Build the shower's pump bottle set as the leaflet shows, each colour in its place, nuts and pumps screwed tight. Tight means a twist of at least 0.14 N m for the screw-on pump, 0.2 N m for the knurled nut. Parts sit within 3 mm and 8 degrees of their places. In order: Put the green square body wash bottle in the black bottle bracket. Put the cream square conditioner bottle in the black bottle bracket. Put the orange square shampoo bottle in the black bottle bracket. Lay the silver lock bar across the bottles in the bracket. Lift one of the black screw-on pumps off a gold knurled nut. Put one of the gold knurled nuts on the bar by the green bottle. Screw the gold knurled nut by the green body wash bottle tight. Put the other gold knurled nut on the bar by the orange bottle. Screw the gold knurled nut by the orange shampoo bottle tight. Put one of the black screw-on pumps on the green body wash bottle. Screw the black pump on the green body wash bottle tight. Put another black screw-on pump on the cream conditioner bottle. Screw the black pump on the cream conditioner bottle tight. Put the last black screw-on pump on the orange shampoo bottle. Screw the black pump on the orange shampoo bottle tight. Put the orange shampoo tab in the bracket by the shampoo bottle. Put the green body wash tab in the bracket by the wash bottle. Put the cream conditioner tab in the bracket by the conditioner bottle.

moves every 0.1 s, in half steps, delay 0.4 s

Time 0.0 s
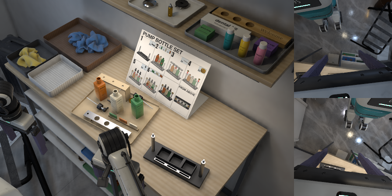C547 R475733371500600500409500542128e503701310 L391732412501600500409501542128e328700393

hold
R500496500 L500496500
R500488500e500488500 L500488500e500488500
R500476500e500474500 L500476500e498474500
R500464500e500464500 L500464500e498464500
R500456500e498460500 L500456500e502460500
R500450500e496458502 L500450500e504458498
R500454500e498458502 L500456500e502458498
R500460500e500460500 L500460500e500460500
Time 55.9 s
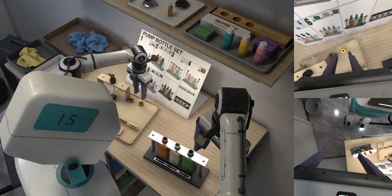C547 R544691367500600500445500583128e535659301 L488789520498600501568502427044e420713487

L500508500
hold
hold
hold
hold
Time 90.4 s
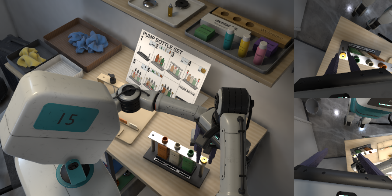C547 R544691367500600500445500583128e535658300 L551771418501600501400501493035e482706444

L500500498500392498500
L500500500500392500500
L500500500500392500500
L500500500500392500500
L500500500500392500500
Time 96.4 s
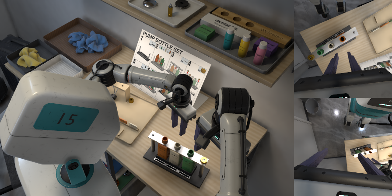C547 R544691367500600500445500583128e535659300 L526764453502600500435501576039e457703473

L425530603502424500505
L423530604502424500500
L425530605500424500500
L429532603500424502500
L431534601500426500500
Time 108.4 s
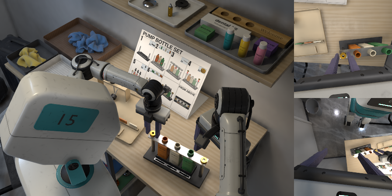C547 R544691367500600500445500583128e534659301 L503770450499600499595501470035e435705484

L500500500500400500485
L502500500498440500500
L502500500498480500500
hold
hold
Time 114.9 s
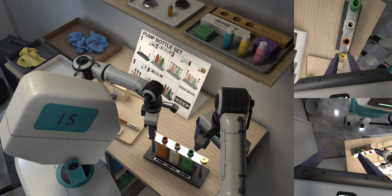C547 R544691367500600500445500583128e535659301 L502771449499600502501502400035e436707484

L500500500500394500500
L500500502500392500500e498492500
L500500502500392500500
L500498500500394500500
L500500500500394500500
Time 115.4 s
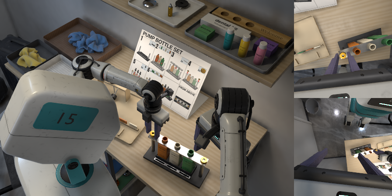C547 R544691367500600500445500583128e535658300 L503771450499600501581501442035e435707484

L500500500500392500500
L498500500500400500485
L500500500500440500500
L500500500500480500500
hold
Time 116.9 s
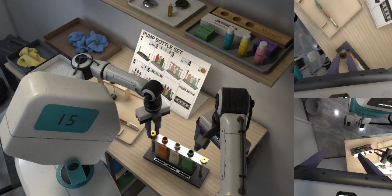C547 R544691367500600500445500583128e534659301 L503771451499600499594501533026e435705484

L498500500500608500500e500500500
L498500500502608500500
L498500500502606500500
L498500500500606502500
L498500500500608502500e500496500
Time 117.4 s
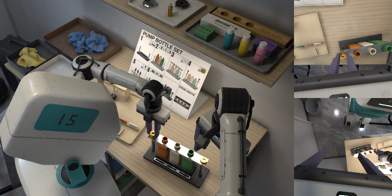C547 R544691367500600500445500583128e534659301 L503771450499600500577501436026e435707484

L498500500500608502500
L498500500500606502500
L496500500500606500500
L496500500500608500500
L498500500502608502500
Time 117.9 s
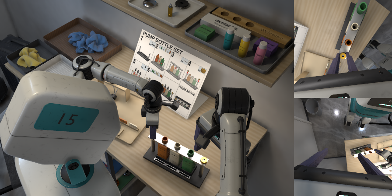C547 R544691367500600500445500583128e535659301 L503771449500600501474501404026e435707484

L498500500502608502500
L498500500500606500500e500500500
L498502500500606500500
L500502500500608502500
L500500500500608502500
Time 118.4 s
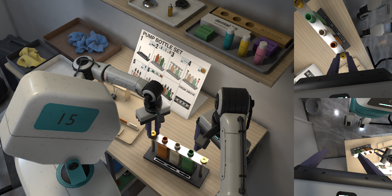C547 R544691367500600500445500583128e535659301 L502771449501600501404501474026e436708484

L500500500500606500500
L500500500500606500500e498494500
L500500500500608500500
L500500500500608500500
L500500500500608500500
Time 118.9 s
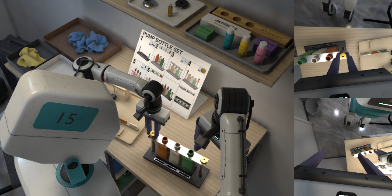C547 R544691367500600500445500583128e535658300 L501771450501600500428501569026e435709484

L500500500500600500515
L500500500500560500509
L500500500500520500500
hold
hold
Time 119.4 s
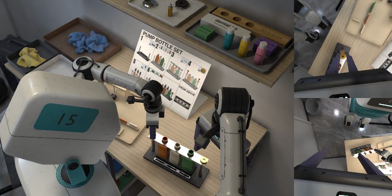C547 R544691367500600500445501583128e535659301 L502771451501600499512501599026e435709484

hold
hold
hold
L500500500502454500500
L500500500502408500500
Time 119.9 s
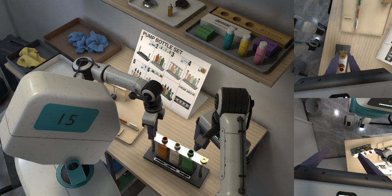C547 R544691367500600500445500583128e535659301 L502771451500600499529501596035e435709484

L500500500500394500500e500494500
L500502500500394500500
L500500500500392500500
L500500498500392500500
L500500498500394498500
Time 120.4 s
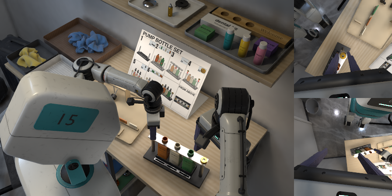C547 R544691367500600500445500583128e535659301 L501771450501600500485500599035e436709484

L500500500500394498500e498492500
L500500502500392500500
L502500502500392500500
L500500500500394500500
L500500500500394498500
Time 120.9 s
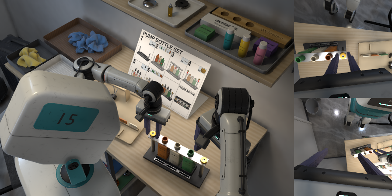C547 R544691367500600500445500583128e535658300 L501771450501600501407501537035e436709484

L500500500500392498500
L500502500500392500500e500496500
L500500500500394500500
L500498500500394498500
L500500500500392498500
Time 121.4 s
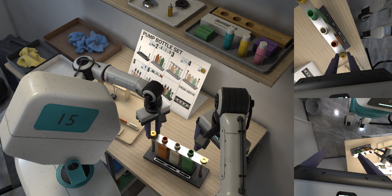C547 R544691367500600500445500583128e535659301 L502771449500600502428501431035e436708484

L498500500500392500500e498490500
L500500500500394500500
L502498500500394500500
L500500500500394500500
L500502500502394500500
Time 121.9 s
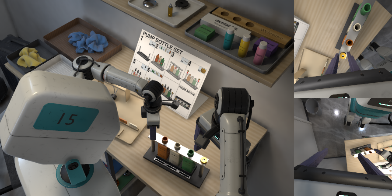C547 R544691367500600500445501583128e535658300 L502771449499600501522501403035e435707484

L500502500502392500500
L500500500500392500500
L498500500500394500500e498490500
L498500500500394500500
L500498500500392500500
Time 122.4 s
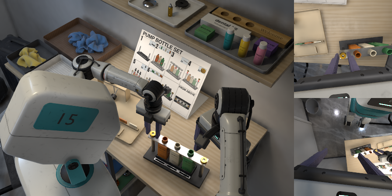C547 R544691367500600500445500583128e535658300 L503771450498600501591502459035e435706484

L502500500500400500485
L500500500500440500500
L500500500500480500500
hold
hold
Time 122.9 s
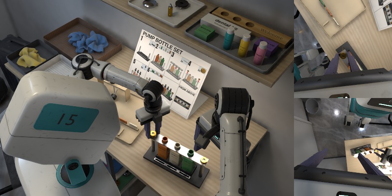C547 R544691367500600500445500583128e535659301 L502771451499600499576502564035e435705484

hold
L500500498500508500500
L498500498500546500493
L498500500500588500500
L498500498500604500504
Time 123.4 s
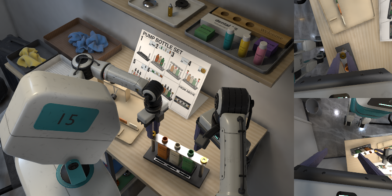C547 R544691367500600500445500583128e535659301 L502771451499600499570501571025e435705484

L498502498500606500500
L500502498500608500500e500500500
L500502498500608502500
L498502500500608502500
L498500500500608502500
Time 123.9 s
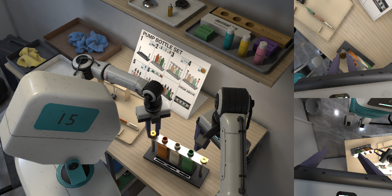C547 R544691368500600500445500583128e535659301 L503771450499600500600501504025e435706484

L498500500500608502500
L498500500500608502500
L498502500500606502500e500498500
L498502500500606502500
L498502500500608502500
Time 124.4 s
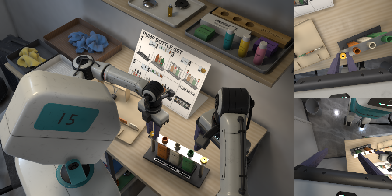C547 R544691367500600500445500583128e535658300 L503771450499600501553502415025e435707484

L498500500500608502500
L498500502500606502500
L498500502500606502500
L500500502500608502500e500496500
L500500504500608502500
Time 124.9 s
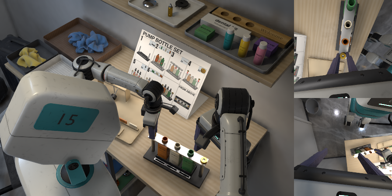C547 R544691367500600500445500583128e535659301 L502771449500600502454502411025e436708484

L500500504500606502500
L500500504500606502500
L500500502500606502500
L500500502500606502500
L500500502500608500500e500498500
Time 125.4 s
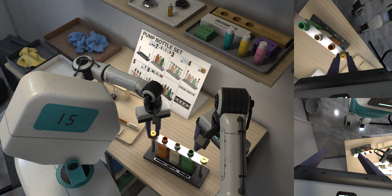C547 R544691367500600500445500583128e535659301 L502771449501600501400501494025e435708484

L500500502502608500500
L502500502502606500500
L502500502500606500500
L500500502500608500500
L500500502500600500514
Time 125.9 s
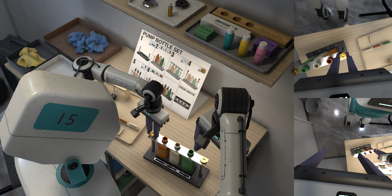C547 R544691367500600500445500583128e535658300 L501771450501600499444501583025e435709484

L500500500500562500510
hold
hold
hold
hold
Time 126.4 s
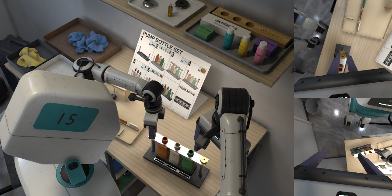C547 R544691367500600500445500583128e535658300 L502771451500600499526501597025e435710484

L500500500
hold
hold
L500500500500454500500e498490500
L500500502500408500500
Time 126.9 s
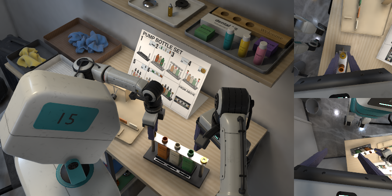C547 R544691367500600500445500583128e535658300 L502771451500600499529501596035e436710484

L500500500500396500500
L500500500500394500500
L500502498500394500500
L500500500500394500500
L500500500500394500500
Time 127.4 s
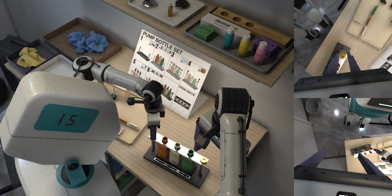C547 R544691367500600500445500583128e534659301 L502771451501600499475501597035e435709484

L500500500500392500500
L500500500500392500500e500494500
L502500500500394500500
L502500500500394498500
L500500500500394498500
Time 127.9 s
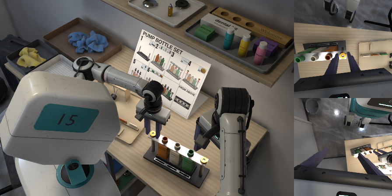C547 R544691367500600500445500583128e534659301 L501771450501600500404501528035e436709484

L500498500500394500500e498490500
L500500500500394500500
L502500500500394500500
L500500500500394500500
L498502500500394500500
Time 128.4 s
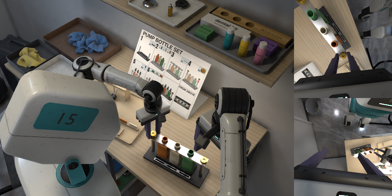C547 R544691367500600500445501583128e535659301 L502771449500600501427501432035e435707484

L500502500500392500500
L500500500500392500500
L500500500500394500500
L500500500500394500500e500494500
L500500500500394500500
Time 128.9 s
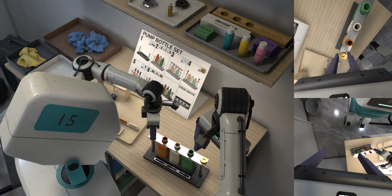C547 R544691367500600500445500583128e534659301 L503772450499600501521501402035e435707484

L500500500502394500500
L500500500502394500500
L500498500500394500500
L500498500500400500484e498490500
L500500500500438500500
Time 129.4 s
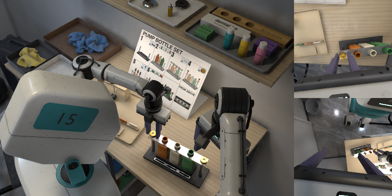C547 R544691367500600500445500583128e535658300 L503772450498600500594502467035e435707484

L500500500500480500500
hold
hold
hold
L502500500500508500500
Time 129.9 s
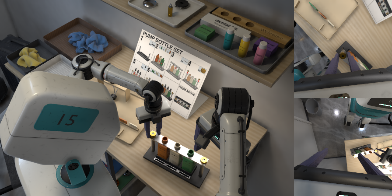C547 R544691367500600500445500583128e535659301 L503771451499600499594501534035e435705484

L502500500500546500492
L502500500500586500500
L502500500500604500500
L502500500500608500500
L502500500500608500500
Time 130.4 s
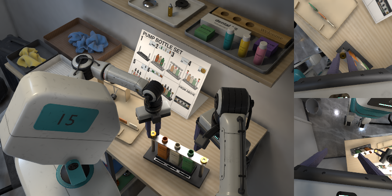C547 R544691367500600500445501583128e535659301 L503771450499600499596502528026e435705484

L500500500500606500500e500500500
L500500500500606500500
L500500500500606500500
L500500500500608500500
L500500500500608500500
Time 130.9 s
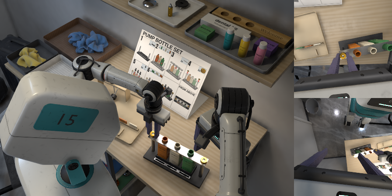C547 R544691367500600500445500583128e535659301 L503771450499600501568502427026e436707484

L500500500500606500500e500498500
L500500500500606500500
L498500500500606500500
L498500500500606500500
L498500500500608502500
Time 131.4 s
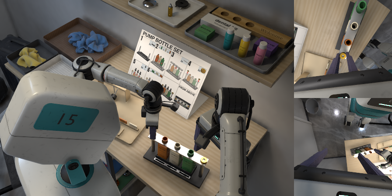C547 R544691367500600500445500583128e535658300 L502771449500600502472502404026e435708484

L500500502500608502500
L498500502500606500500e498496500
L498500502500606500500
L500500502500608500500
L500500498500608502500
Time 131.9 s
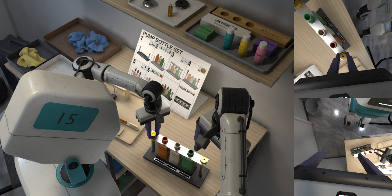C547 R544691367500600500445500583128e535658300 L502771449501600501403501475026e435709484

L498500498502608500500
L498500500502610500500
L500500500500608500500e500498500
L500500500500608502500
L500498500500610500500
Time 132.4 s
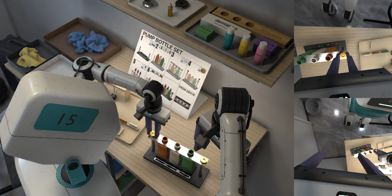C547 R544691367500600500445500583128e535659301 L501771450501600500428501569027e435709484

L500498500500602500500
L500498500500562500500
L500500500500522500500
hold
hold
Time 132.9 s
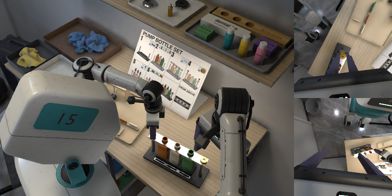C547 R544691367500600500445500583128e535658300 L502771451500600499520501598026e435709484

L500500500500502500515
L500500500500502500508
hold
hold
hold
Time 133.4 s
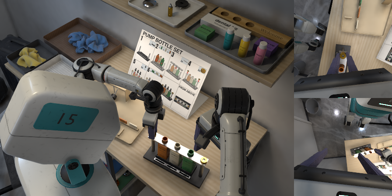C547 R544691367500600500445500583128e535658300 L502771451500600499529501596026e436710484

hold
hold
hold
L494464508502492500500
L485436519502480498500
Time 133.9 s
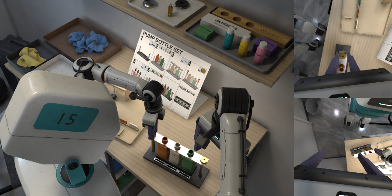C547 R544691367500600500445500583128e535658300 L502771451500600499530501595034e436710484

L476456531506448496500e466472508
L468492543508416494505
L464510550510402490500
L457518552509398488500
L458520550509398486500
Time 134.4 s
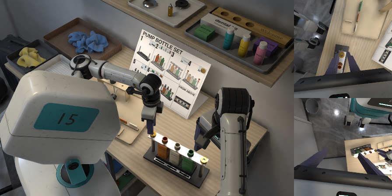C547 R544691367500600500445500583128e535658300 L500763453501600500517500599034e433707485

L461522552507400484504
L463522552507400480500
L461520554505400478500
L459518554505402476500e436506497
L459518552503402474500e438506495
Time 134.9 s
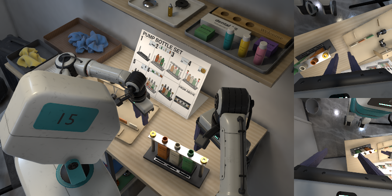C547 R544691367500600500445500583128e535658300 L488767468507599514423497564043e415707488

L459516552503402472500e438510493
L459514554502402468505e438508489
L459516556502404466500e437506485
L457518556500406464500
L459516554500406462500
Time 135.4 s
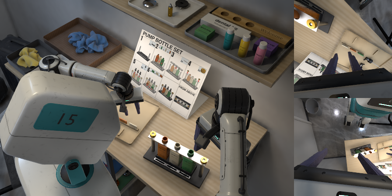C547 R544691367500600500445500583128e535659300 L477773483511596527405518474043e398710487

L459516554498406460504
L461518556498408458500
L459518558498408456500
L457518556496410452500
L457518554496412450500
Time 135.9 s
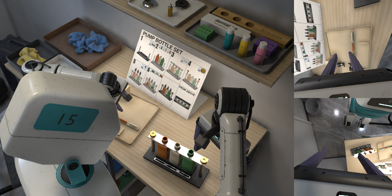C547 R544691367500600500445500583128e535659301 L466777498515591538474541413052e381712482

L458518550494416452500
L462518544494422454500
L466516536496436460500
L473512527496452468500
L483506517497468478500
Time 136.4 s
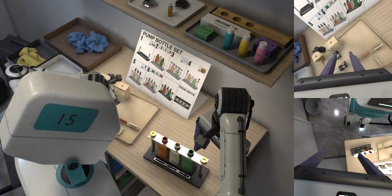C547 R544691367500600500445500583128e535659301 L455782514518586548565527429052e368711475

L492504510499482488500
L496508506500490494500
L496514506500494496500
L502522510
L505528514
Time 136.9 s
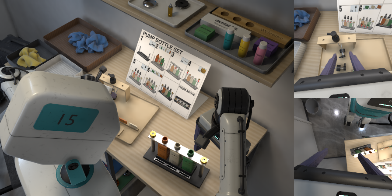C547 R544691367500600500445500583128e535659301 L449785521519583553592503461052e363709471

L506520510
hold
L500500500
hold
hold
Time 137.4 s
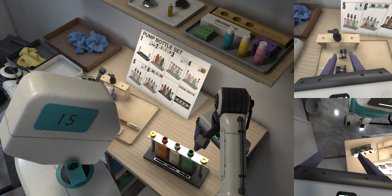C547 R544691368500600500445500583128e535659301 L449790524520582553593501464052e365710473

hold
hold
L507524516498498500500
L514546533
L516548533
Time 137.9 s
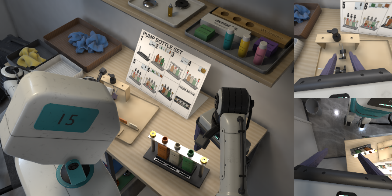C547 R544691367500600500445500583128e535659301 L449790524520582553593501464052e366710473

L511538527500500498500
L505524516
L502512506
hold
hold
